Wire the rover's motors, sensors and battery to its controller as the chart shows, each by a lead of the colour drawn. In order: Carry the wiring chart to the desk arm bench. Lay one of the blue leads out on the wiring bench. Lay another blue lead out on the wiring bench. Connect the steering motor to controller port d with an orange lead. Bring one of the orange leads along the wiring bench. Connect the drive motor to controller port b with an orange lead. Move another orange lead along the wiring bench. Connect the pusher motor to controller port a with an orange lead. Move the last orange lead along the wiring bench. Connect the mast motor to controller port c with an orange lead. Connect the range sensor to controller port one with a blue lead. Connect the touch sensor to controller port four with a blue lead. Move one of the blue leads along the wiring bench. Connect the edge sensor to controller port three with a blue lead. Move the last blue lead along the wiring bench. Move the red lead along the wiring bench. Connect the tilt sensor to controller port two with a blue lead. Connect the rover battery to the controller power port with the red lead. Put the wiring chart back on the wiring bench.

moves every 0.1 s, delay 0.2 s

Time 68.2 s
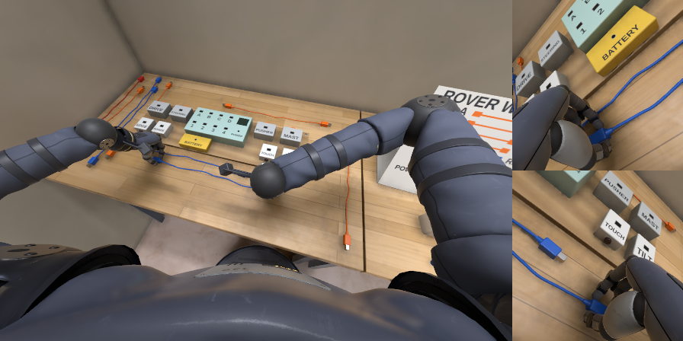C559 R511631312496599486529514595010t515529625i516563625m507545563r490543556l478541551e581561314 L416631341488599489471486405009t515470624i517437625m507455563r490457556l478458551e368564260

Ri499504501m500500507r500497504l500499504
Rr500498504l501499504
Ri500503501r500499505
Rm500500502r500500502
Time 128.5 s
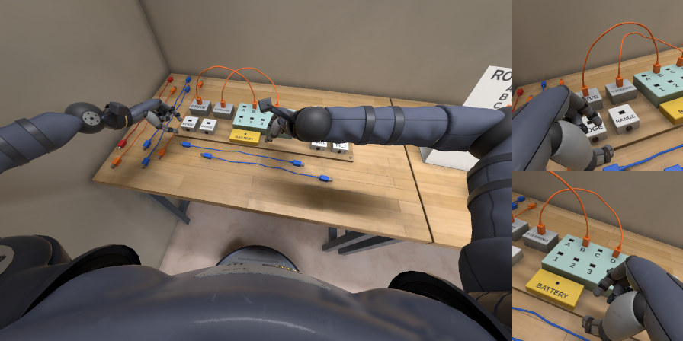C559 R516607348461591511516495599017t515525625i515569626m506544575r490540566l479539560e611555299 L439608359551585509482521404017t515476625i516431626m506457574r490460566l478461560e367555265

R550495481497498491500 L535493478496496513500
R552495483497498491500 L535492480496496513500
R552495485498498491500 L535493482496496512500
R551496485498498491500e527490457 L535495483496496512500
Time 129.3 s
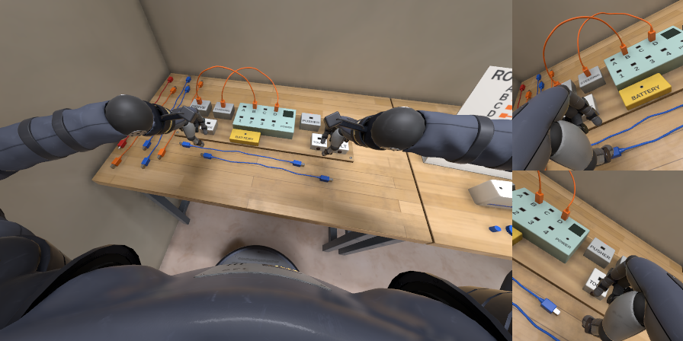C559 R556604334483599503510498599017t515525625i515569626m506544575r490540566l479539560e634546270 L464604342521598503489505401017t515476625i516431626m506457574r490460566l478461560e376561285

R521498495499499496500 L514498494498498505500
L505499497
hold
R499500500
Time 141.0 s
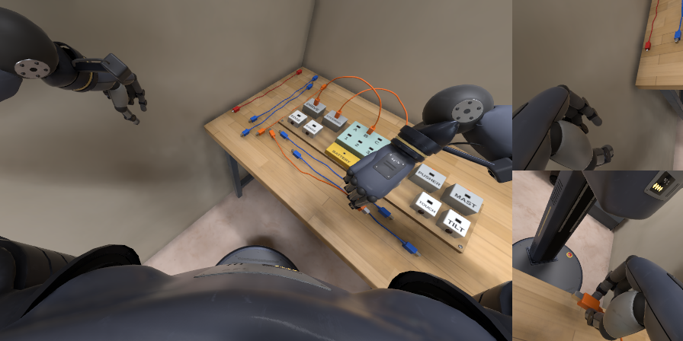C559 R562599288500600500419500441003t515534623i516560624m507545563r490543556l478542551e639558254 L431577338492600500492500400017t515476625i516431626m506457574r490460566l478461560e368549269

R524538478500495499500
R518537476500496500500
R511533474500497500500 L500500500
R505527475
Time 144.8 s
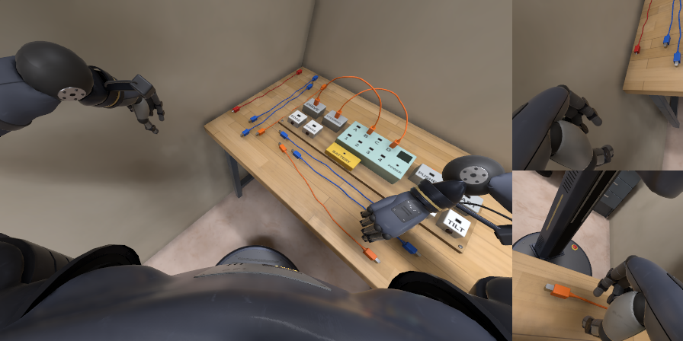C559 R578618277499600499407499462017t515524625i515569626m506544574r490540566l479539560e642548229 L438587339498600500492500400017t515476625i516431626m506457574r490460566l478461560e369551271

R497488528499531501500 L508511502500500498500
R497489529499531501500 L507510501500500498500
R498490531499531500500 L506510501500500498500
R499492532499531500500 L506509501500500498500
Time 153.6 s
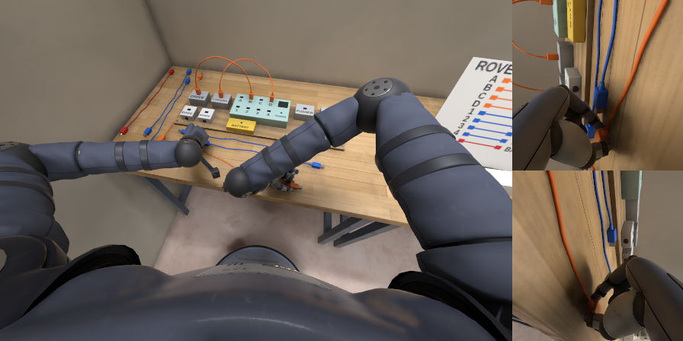C559 R531631316568571482526500597005t515531624i516559626m507544568r490540561l479540555e558555317 L443631358437571532454500411004t515468624i516440626m507456569r490460561l479460555e388573297

R502478502500501509500m500500498l500501498 L501478501496498492500t501493498i501507498m500500497l500499498
R504472504501501514500m500500497r500501498e524462499 L503471502494497488500r500499498l500499498e494491496
R506472506502502516500t501509498i502491497e531461496 L505471502493496485500m500499498e492484496
R507475508502502517500r499501498l500500499 L507474503492496484500r500499499e494482498
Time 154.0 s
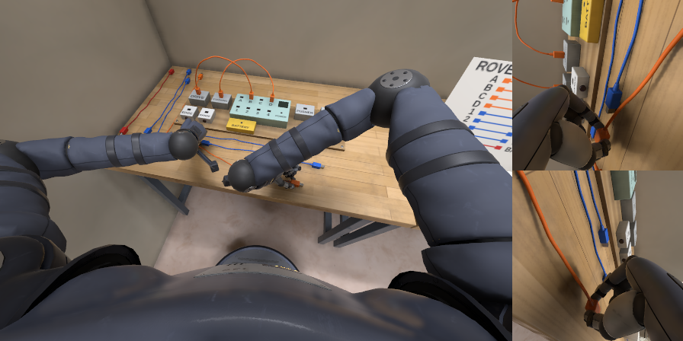C559 R532625317561577481527502596005t515532624i516558626m507544566r490541559l478541553e563552317 L443626358443577528457500410004t515468624i516441625m507456565r490459558l478459553e387570296

R507480510502502518500t501511497i501490496m500501499e547489490 L508478503492495484500t501492498e494486497
R508484511502501518500t501508497i500492497e548496487 L509483503492495484500t501493498e495491497
R509486511502501518500t501508498 L509485503492495484500
R509487512502502518500 L509487503492496484500
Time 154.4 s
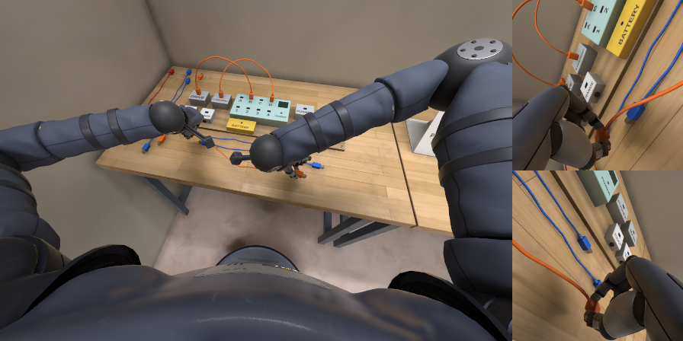C559 R533616321539591483528506596005t515532624i516558626m507545564r490542557l478541552e579540315 L447616359462591514463499407005t515468624i516441625m507455564r490458557l478459552e384565294

R509489512502502517500 L509489503492496483500
R509491512502502517500 L509490504492495483500
R509492512502502518500 L510492504492495484500
R509493513502502518500 L510493503493496484500
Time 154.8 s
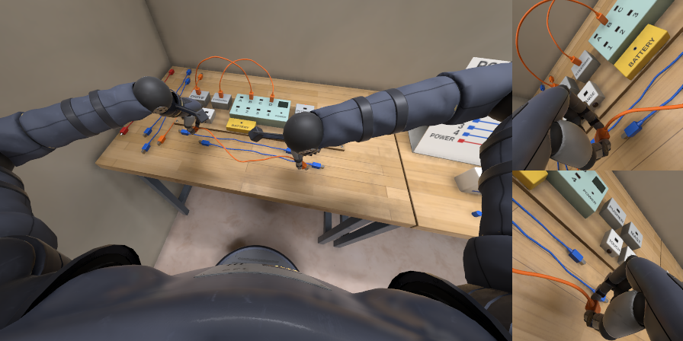C559 R536611326513598485528510595005t515532624i516558626m507545564r490542557l478541552e599539307 L452611359485599501468496405005t515468624i516441625m507455564r490458557l478459552e382562294

R510494513502501518500 L510494503493496484500
R510495513502501517500 L510494503492495484500
R509496513502502517500t501509497e527507473 L511495504492495484500
R509496515502502518500i501493498 L511496505492496484500
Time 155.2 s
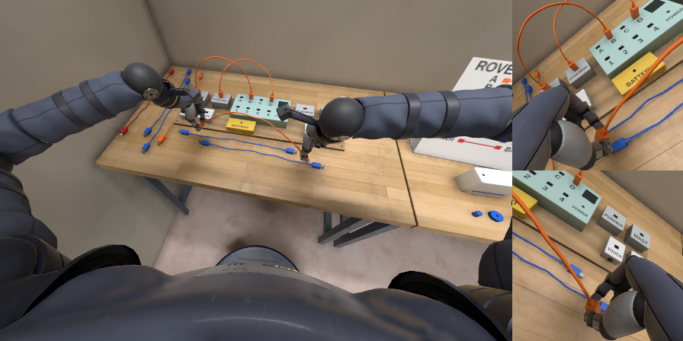C559 R540608333483598488527516595005t515532624i516558626m507545564r490542557l478541552e618543293 L458608361512598487474491404005t515468624i516441625m507455564r490458557l478459552e382563293

R510495517502502518500t501510497i501491497 L511496506492496484500
R511496519503502518500t501508498i501492498 L512496508492495484500
R510497520503502518500t501509498i502490497r500501499 L514497510493495484500e504503504
R510498523502502518500t501511497i502488496m500500499l500501499 L514498514493496484500
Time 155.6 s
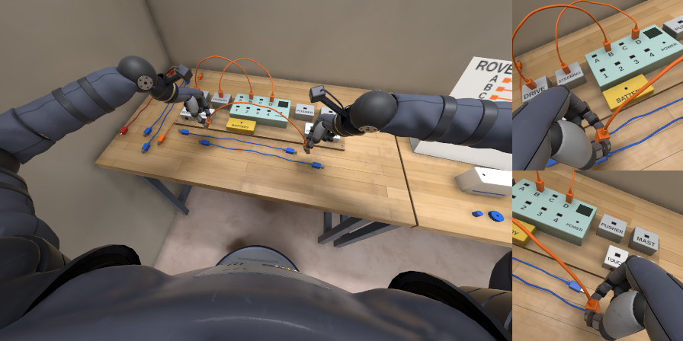C559 R542606339461592492525519595005t515532624i516559626m507545564r490542557l478541552e626546284 L463605362534592479477486404005t515468624i516441625m507455564r490458557l478459552e383564293

R511499528503502518500t501513496i502487495 L515498518493496483500
R511501536504501517500t501515495i502485494 L518500526494496484500
R512502543504501515500t502517495i503484494e496507506 L520502535495496486500
R510504548504501510500i503483494e490504516 L520505543498497490500
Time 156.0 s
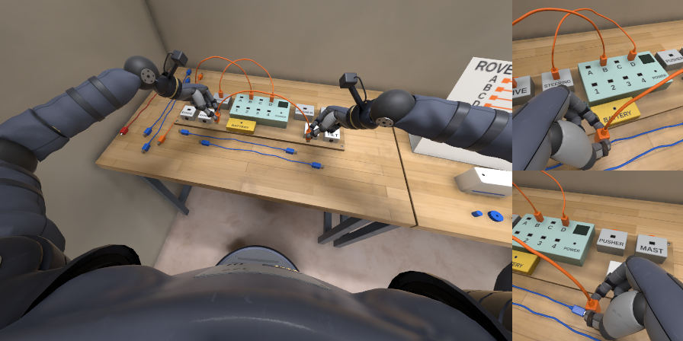C559 R546605351438578496522522595004t515532624i516558626m507545563r490543556l478542551e631551276 L471604369556578472479481404005t515468624i516441625m507455564r490458557l478459552e386567296

R507506550504501505500 L517507547501498494500t500491498i501508498r500499499
R505508550504501501500 L515507549504499497500t501489497i502510497m500500499
R505509548506501499500 L515507549506499499500t501488497i502512496l500500499
R505508544507500498500 L513507546508499499500t501487496i502514495
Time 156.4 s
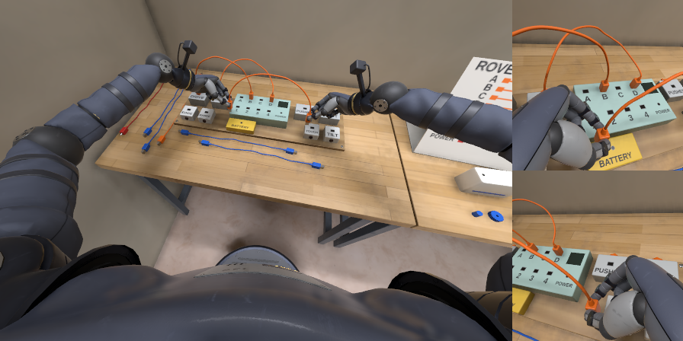C559 R550607372428570501520519596004t515533624i516558626m507545563r490543556l478542551e627553282 L479606388567569472480481404004t515467624i516441626m507455564r490457557l478459552e399573307

R504507539508500498500 L511507541509500499500t502485495i503515494
R504505533509500498500 L508505534510500499500t502484495i503516494
R503505526509500498500e487506512 L506504526510499499500i503517494
R502503515506501498500e492501508 L503502516507499500500t502485495i502516494
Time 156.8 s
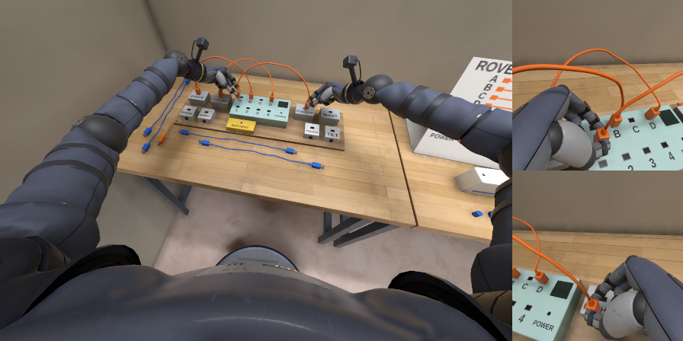C559 R552610390430570509520508598004t515533624i516558626m507545563r490543556l478542551e619559291 L485609407569569479479492403004t515467624i517441625m507455563r490457556l478459551e418575317

R500500506503501499500 Lt502486496i502515495
Rt502512496i502487495 Lt501491498i500510497r499500499
Rt501507498i501492497 Lt501493498i500508497
Lt501492498i500509497
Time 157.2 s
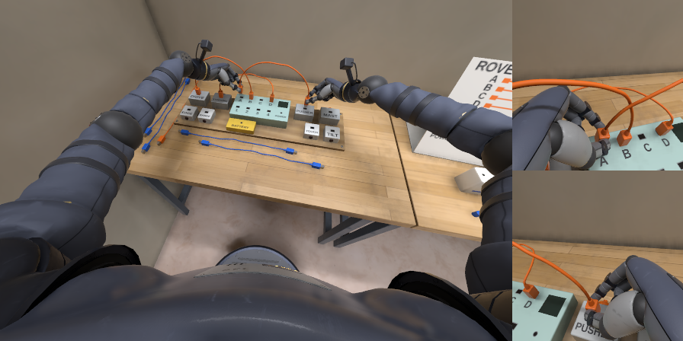C559 R553611396431571514521500598004t515533624i516558626m507545563r490543556l478542551e615561295 L486610413569570486480500402004t515467624i517441626m507455563r490457556l478459551e426575320

Lr500500501
Ri501492498m500500501
L501500500
hold
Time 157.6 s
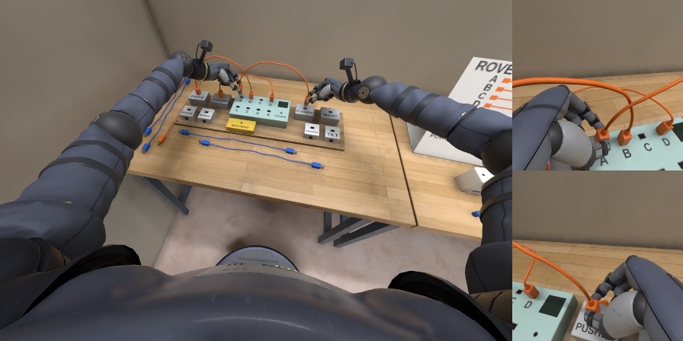C559 R553611396431571514521500598005t515532624i516559626m507545563r490543556l478542551e615561295 L486610413569571486480500402004t515467624i516441626m507455563r490457556l478459551e426575320

hold
hold
R501502500502501502500 L501501500498499497500
R502504500504502503500 L501502499497498496500
R502504499503502502500 L501503499498498497500
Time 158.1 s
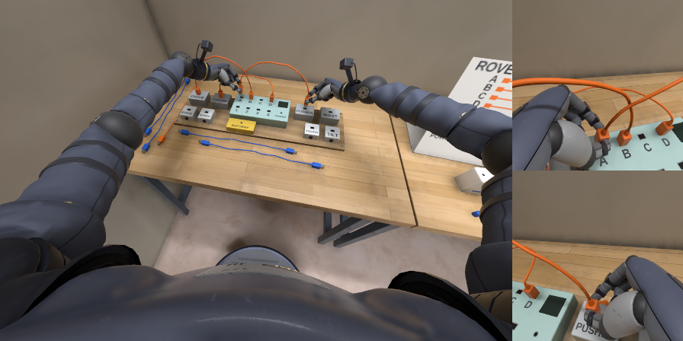C559 R553611396431571515521500598005t515532624i516559626m507545564r490543556l478542551e616561294 L486610413570570486480500402004t515467624i516441626m507455563r490457557l478459551e427575320

R501503499 L500502500
R501504500 L499504500
R500506500 L500506500
R500507500 L501507500
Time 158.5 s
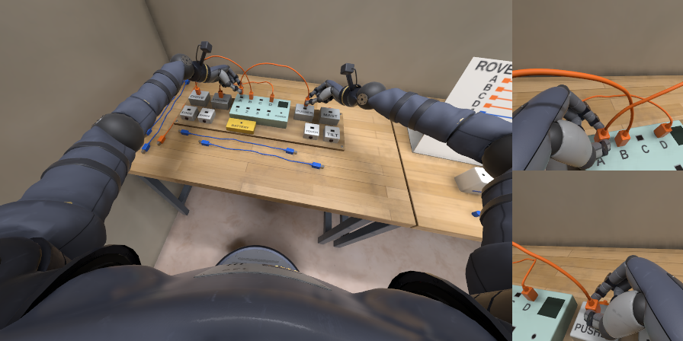C559 R553612396429568519523497597005t515532624i516559626m507545564r490543556l478542551e616562294 L487611413572567485482498402004t515467624i516441626m507455563r490457557l478459551e426576319

R500506500 L500507499m500500501l501500501
R500505500 Lt501490497i502510497
Rt501509497i502490496 L499504500t501489497i502512496r500500499
Rt501511497i502488496m500500499 Lt501487496i502513495m500500499
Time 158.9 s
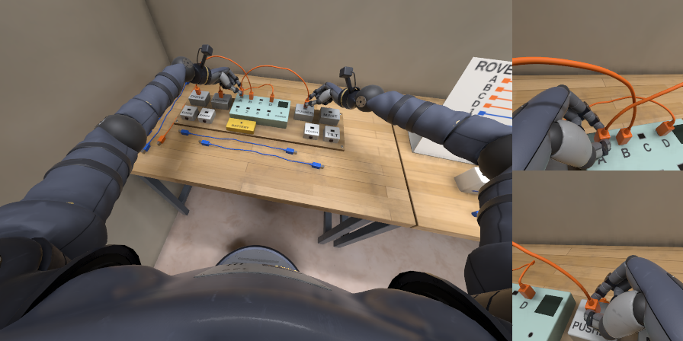C559 R554614397429568519523497597005t516532624i516559626m507545564r490543556l478542551e616563294 L487613413573567486482498402004t515467624i516441626m507455563r490457557l478459551e427577320

Rt500513496i502487495 Lt501485496i502515495
Rt500515496i502486495 L500503500t501484495i502516494
Rt501516495i503484494 Lt501482494i503518493l500500499
Rt501517495i503483494
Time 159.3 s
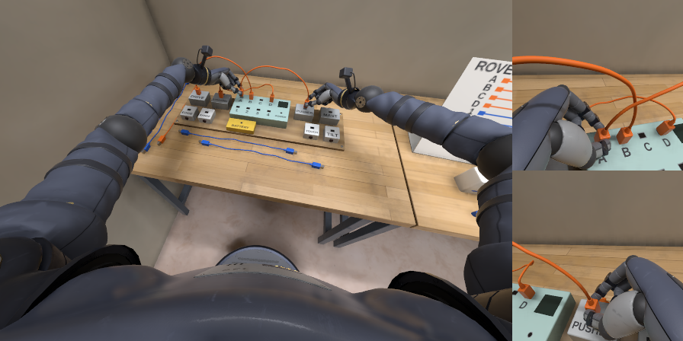C559 R554614397429568519523497597004t516532624i516558626m507545563r490543556l478542551e616564294 L487613413573567486482498402004t515467624i516442625m507455563r490457556l479459551e428577320

hold
Rt500517494 L500503500500500503500t501484495i503516494
L501502500501500509500t501485495
L501501500502500514500t501486496i502515495
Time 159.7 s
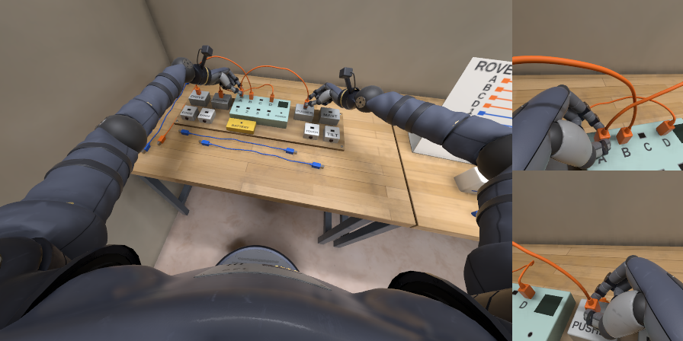C559 R554614397429568519523497597004t516533624i516558626m507545563r490543556l478542551e616564294 L487613413573567486482498402003t515467624i516441625m507455563r490457556l478459550e428577320

L502500500503501516500i502514495e496485504
L502501500503501516500t501487496
L501501500502500516500
L501501500502500513500i502513496
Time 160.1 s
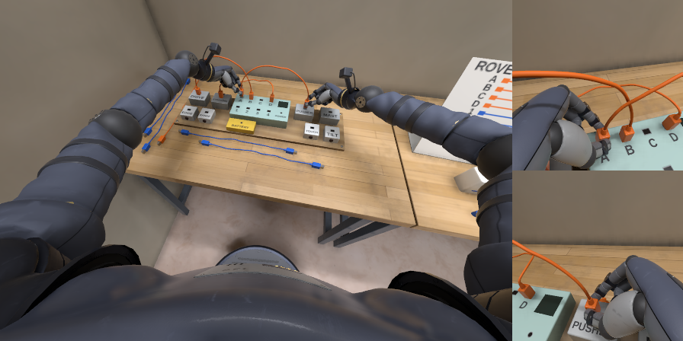C559 R554614397429568519523497597004t516533624i516558626m507545563r490543556l478542551e616564294 L487613413560579488482498402004t515467624i516441626m507455563r490457556l478459550e426573321

L500501500501500507500
L499502500
hold
hold
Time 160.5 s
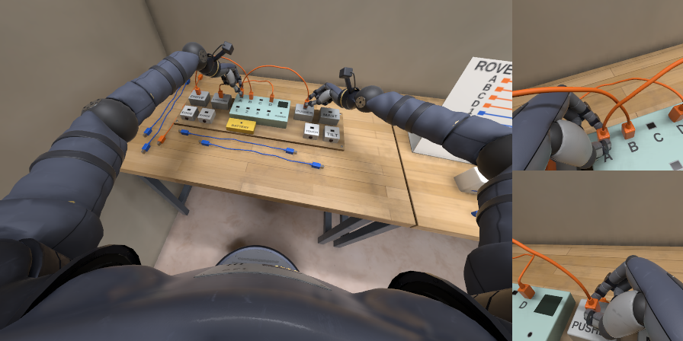C559 R554615397429568519523497597004t516533624i516559626m507545563r490543556l478542551e616564294 L487613413545589490482498402004t516467624i516441626m507455562r490457556l478459550e426569322

R500506499 L498506500
R500510499t501525490i505473488m500500501 L497509500t501479492i503521491m500500501r500500501l500500501
R500513499t503533484i507466481 L497512500t503468485i506532483
R499514499i507465481 L498513500t504465483i508535480
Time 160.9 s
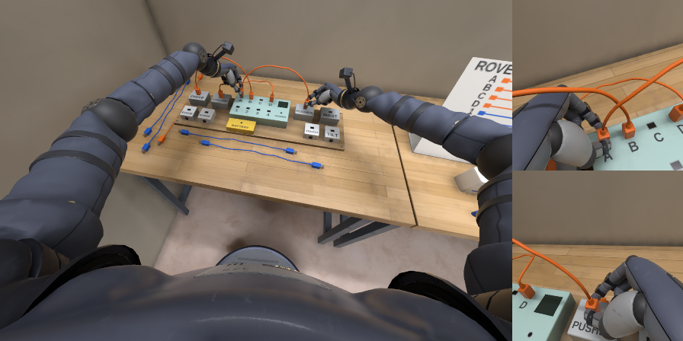C559 R553615397429568519523497597004t516533624i516559626m507545563r490543556l478542551e616564294 L487613413545589490482498402004t516467624i516441626m507455562r490457556l478459550e426569322

R499516499t503534484i508464480m499500500 L498515500r500500499
R499518500t502533484i507464480 L498517500
R499517500 L498517500
R499514499 L499513500
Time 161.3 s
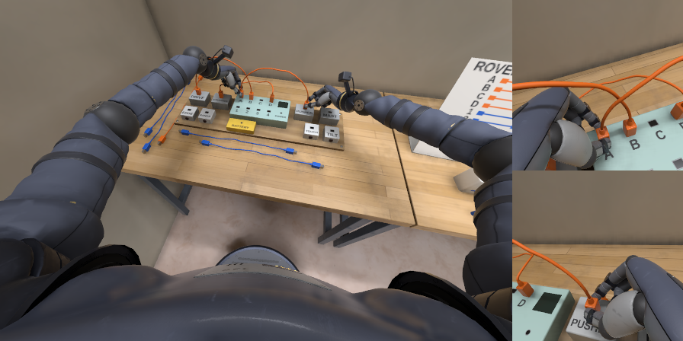C558 R554617397429567520523496597003t517534624i516558626m507545563r490543556l478542551e615566295 L487615414546588491482499402002t517466624i516442625m507455563r490457557l478459551e427570323

hold
hold
R499506500499500500500 L500506500499500501500
R500500500500500500500t501524491i504474488m500500499 L500500500500500500500t501476491i505525489m500500499
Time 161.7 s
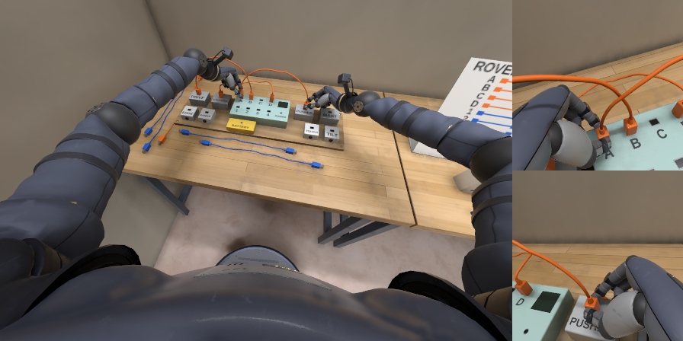C558 R554617398429567520523495597002t517534624i517558626m506545563r490543556l478542551e615566295 L487616414546588491482500402002t517466624i516442625m507455563r490457556l478459551e427571323

R500499500t500508498i501491497m500500499 L500499500t500492497i501509497m500500499
Rt501500500i500501500m500500501 Lt500501500i500499500m500500501
Rt501499500i500502500m500500501 Lt501502500i500498500m500500501
Rt501498500i500503500 Lt501503500i500497500
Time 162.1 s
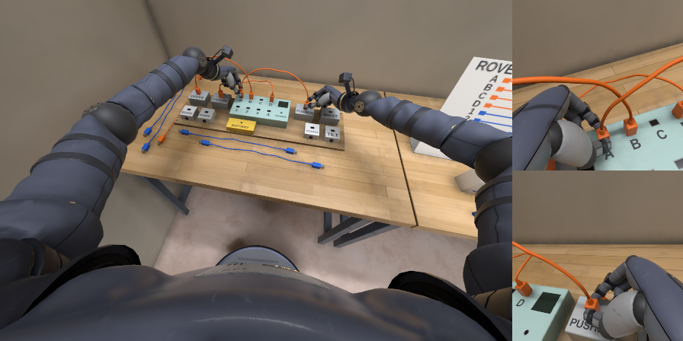C559 R554617396429567521524495597004t517533624i516559626m506545563r490543556l478542551e616566293 L487616413546588491482500402004t516467624i516441626m507455563r490457556l478459551e426571321

Rt500497499i500503499 Lt500503500i499497500
Rt499494499i499507499m500500502r500498503l501498503 Lt499505500i499494500m500500503r500500503l500500501
Rt498495500i499505500m500497505r500497504l501497504 Lt499503500i500496500m500501507r500501504l501502506
Rt498498501i499503500m500499504r500500505l500499503 Lt499502500m500501504r500502507l501501504
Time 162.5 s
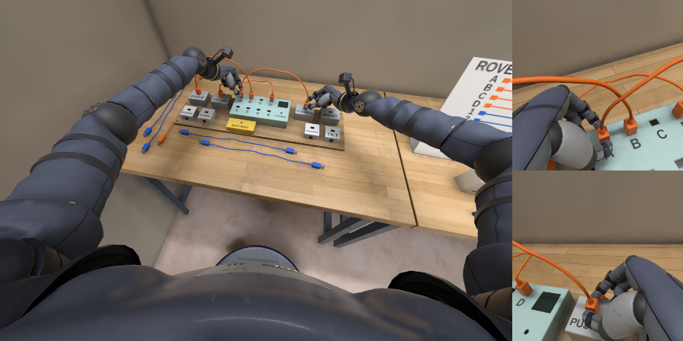C559 R554617396429567520523495597009t517530624i516563625m506545564r490543556l478542551e616566293 L487616413546588491482500402009t517470624i515437626m507455564r490457556l478459551e426571321

Rm500498505r500500503l500500502 Lm499500502
Rl500500502 Lt499500500m499500502r500500503l500500502
Rm500499504r500500502 Lr500500502
Rr500500502l500500502 Lm500500502r500500502
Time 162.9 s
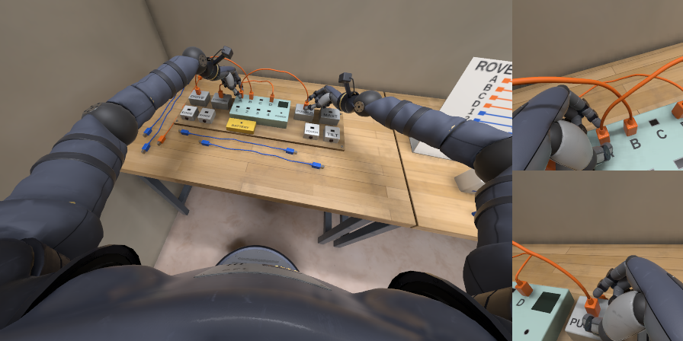C559 R554617396429567520523495597013t515527625i515567625m506542570r490541561l478540555e616566293 L487616413546588491482500402013t516473624i515433626m506456569r490459563l478460556e426571321

Rr500500502l501500502 Lm500500502l500500502
Rm500501501r500500502 Lm500500502r500501501
R502499499501500500500t500498500i500502500m500501501r500500502l501500502 L498499499500500499500t500503500i500497499m500500502l501500501
R511494495507500499500m500501501 L490494500499500494500m500500502
R518490490513500497500m500501501r500499501 L482489499498500490500m500500502l501501501
R513492482513499497500t500499500m500501501r500499501l500499501 L483490491498501491500i499499500
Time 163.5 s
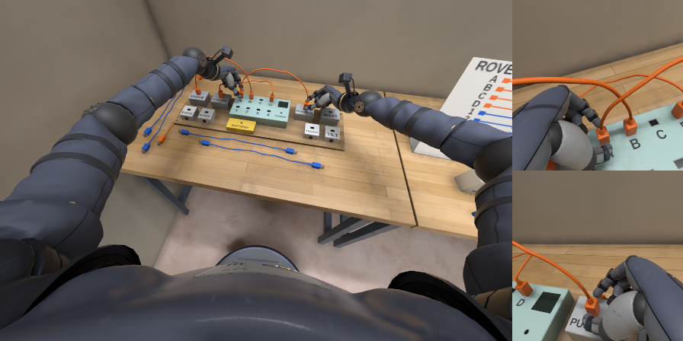C559 R554617396429567521523495597014t515526625i515568625m506542573r490541565l479540558e616566293 L487615413546588491482500402014t515473624i516433626m506457572r490460566l478460559e425571321

R505494477510499497500 L487493483499502495500e473502489
R501495473508500496500 L489496476500503498500e468501486
R497496464505500495500 L489496464502506500500e461502480
R493495456501500493500 L489496453503509503500
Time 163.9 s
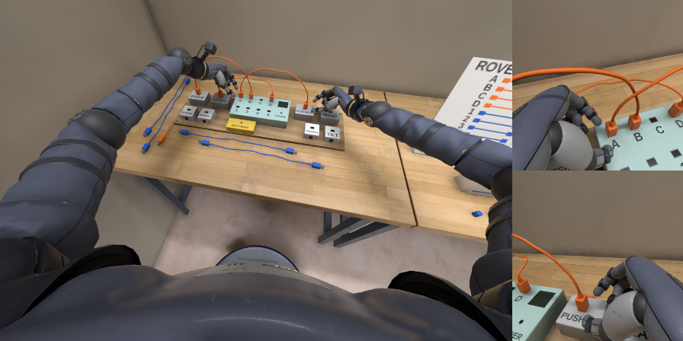C559 R559613390432566532522477595017t515525625i515569625m506543574r490540566l478539560e623572282 L480611409556582488481500402017t515476624i515430625m506457574r490460566l479461560e417572317

R490494453499500492500 L489495449504510504500
R489494453497499491500 L489496449505511504500
R490493454495499491500 L486496452505513505500
R492490456494500490500 L483496456505515505500
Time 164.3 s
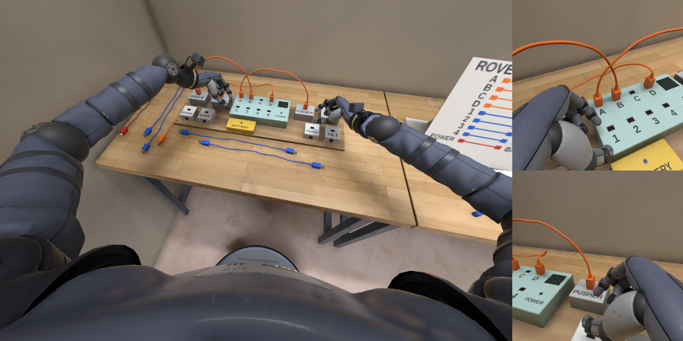C559 R558611372439571534520472594017t515525625i515569625m506543574r490540566l478539560e629579268 L476610391552584486470503405017t515476624i515430625m506457574r490460566l479461560e400572308

R496488461494500489500 L478496463505516506500
R499485467494499488500 L473497471506516506500e479491479
R502483473493499488500 L470498479506517506500
R504481478493499488500 L468498486506517506500
